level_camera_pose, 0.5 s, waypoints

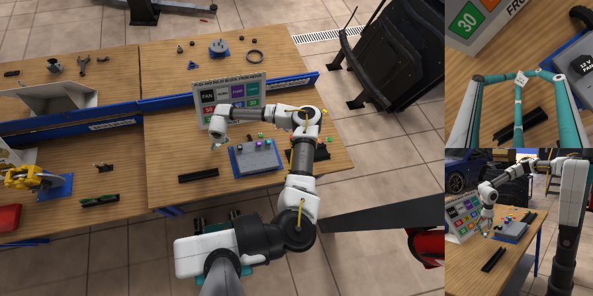R -32 1068 507, -4 98 20, 51 19 -84, 22, tips 0 -13 198, 18 9 199, -18 8 199. Base. Camera 1135, 0 91 41, 100 0 0
R492767377496598520551519416022t500500500i500500500m500500500 B500500500

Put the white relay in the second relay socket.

R494762377495598519557518420008t500501499i485497495m515499496
